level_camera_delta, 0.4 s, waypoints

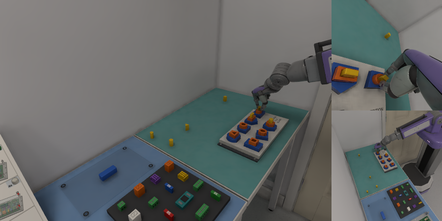R 407 470 855, 21 97 8, -29 -1 96, 0, tips 15 38 122, 16 63 122, 7 32 70, -8 28 64, -17 31 57. Base. Camera 1272, -3 47 88, 100 6 0

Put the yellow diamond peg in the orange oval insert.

R496480505500499501507t500490500i499509500m500500503r500501505l500500502 B500500500
